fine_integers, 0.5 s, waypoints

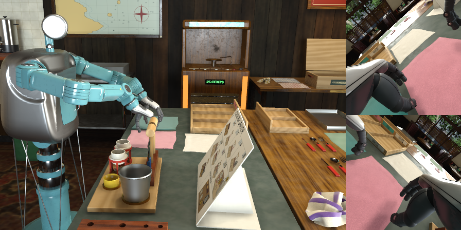R 543 -107 86, -1 7 -100, 99 12 0, 46, tips 15 17 124, 21 78 126, 4 77 125. L 551 102 63, 1 -7 -100, -100 8 -2, 46, tips 15 -16 124, 21 -77 125, 4 -77 125. Base. Camera 747 -1573 601, -5 96 -28, 100 5 1
54331,-10731,8603,-20540,-23086,-668,4560,1518,1670,12448,2132,7760,12576,403,7698,12520,55127,10193,6305,21043,-22754,911,4612,1524,-1617,12428,2102,-7729,12529,406,-7730,12503,0,0,0

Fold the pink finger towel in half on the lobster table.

54703,-10117,2268,-21618,-22256,-953,4561,1513,1672,12447,2129,7775,12577,398,7759,12523,55376,9593,2214,21037,-22774,934,4605,1537,-1661,12426,2099,-7695,12529,407,-7702,12505,1,0,-1
